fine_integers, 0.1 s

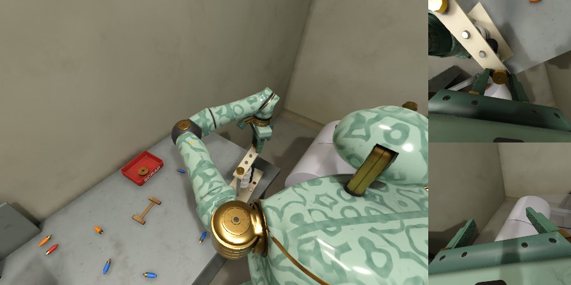R 520 -341 1007, 92 -20 -34, -21 -98 2, 110. L 490 72 976, -1 0 -100, 100 7 -1, 43. Base. Camera -115 312 1594, 72 -8 -69, -11 -99 1
52039,-34144,100734,24548,-2354,17125,11000,49000,7206,97635,-21399,-22859,74,4283,0,0,0

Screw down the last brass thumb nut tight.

52027,-34159,100736,24518,-2342,17146,11000,49016,7208,97631,-17467,-25944,55,4283,0,-1,-2
